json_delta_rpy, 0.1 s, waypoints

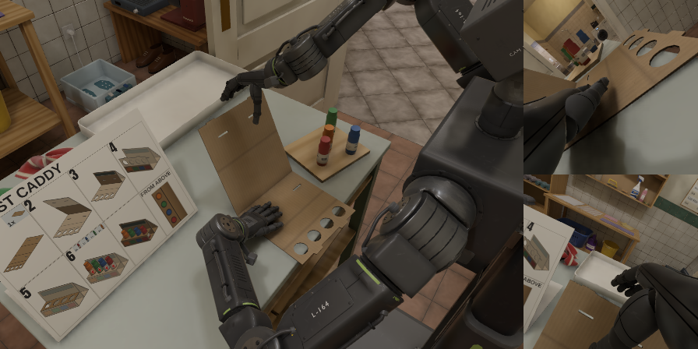R 538 60 266, 16 29 -94, 99 -10 14, 81, tips 13 -10 103, 18 89 104, 4 90 105, -10 90 102, -24 88 86. L 407 152 -26, -3 -21 -98, -2 98 -21, 25, tips 46 -87 62, 21 -119 83, 4 -130 85, -17 -127 75, -34 -103 72. Base. Camera 49 641 838, 41 -56 -72, -80 -60 1

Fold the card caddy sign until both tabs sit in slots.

{"right": {"rotation": {"roll": -0.2, "pitch": -0.1, "yaw": 0.2}, "grip": 0.99, "thumb": {"thumb_x": 0.0, "thumb_y": -0.2, "thumb_z": -0.1}, "index": {"index_x": 0.0, "index_y": 0.2, "index_z": -0.1}, "middle": {"middle_x": 0.0, "middle_y": 0.2, "middle_z": 0.0}, "ring": {"ring_x": 0.0, "ring_y": -0.4, "ring_z": 0.2}, "little": {"little_x": -0.5, "little_y": 0.6, "little_z": -0.3}}, "left": {"position": {"x": -1.2, "y": 1.6, "z": -6.0}, "rotation": {"roll": 1.7, "pitch": -0.3, "yaw": -0.3}, "grip": 0.13, "index": {"index_x": 2.0, "index_y": 6.3, "index_z": 6.1}, "middle": {"middle_x": -0.8, "middle_y": 12.0, "middle_z": 11.4}, "ring": {"ring_x": -0.1, "ring_y": 0.0, "ring_z": -0.9}, "little": {"little_x": 0.7, "little_y": -0.4, "little_z": -0.6}}, "base": {"forward": 0.6, "left": 0.6, "turn_left": 0.0}}
